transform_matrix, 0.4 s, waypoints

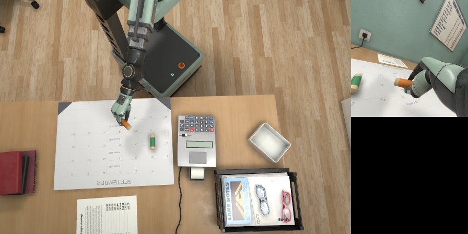R 368 -535 844, 30 -42 -86, 15 -86 48, 5, tips 15 34 124, 15 64 125, 7 44 63, -10 42 56. Camera 689 -527 1943, -14 15 -98, 73 69 0
matrix: 0.943 0.148 0.297 0.368 0.269 -0.865 -0.424 -0.535 0.194 0.480 -0.855 0.844; gripper: 0.005; thumb: 0.015 0.034 0.124; index: 0.015 0.064 0.125; middle: 0.007 0.044 0.063; ring: -0.010 0.042 0.056

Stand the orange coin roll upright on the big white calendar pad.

matrix: 0.873 0.448 0.192 0.375 0.478 -0.709 -0.518 -0.545 -0.095 0.544 -0.833 0.844; gripper: 0.000; thumb: 0.020 0.070 0.104; index: 0.023 0.026 0.105
